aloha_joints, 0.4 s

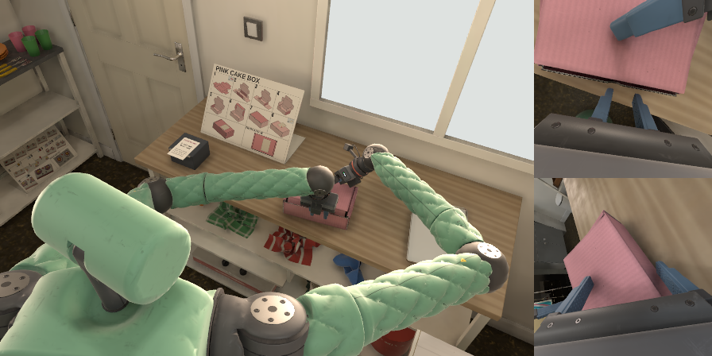R joints 67 62 -77 89 120 -66 -32, 804 -386 73, 1 67 -74, 72 -52 -46, 110. L joints 67 -5 -80 88 53 -95 72, 668 -353 81, 23 -7 -97, -26 -97 1, 35. Torso joints 720. Base. Camera -230 -281 1136, 70 8 -71, 10 -99 -1
[1.176, -0.083, -1.405, 1.541, 0.924, -1.658, 1.264, 0.32, 1.166, 1.089, -1.350, 1.554, 2.093, -1.145, -0.552, 1.00, 0.720, 0.000, 0.000, 0.000]

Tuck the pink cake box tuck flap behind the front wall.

[1.168, -0.089, -1.415, 1.504, 0.909, -1.640, 1.242, 0.32, 1.165, 1.086, -1.365, 1.566, 2.039, -1.139, -0.541, 1.00, 0.720, 0.000, 0.000, 0.000]
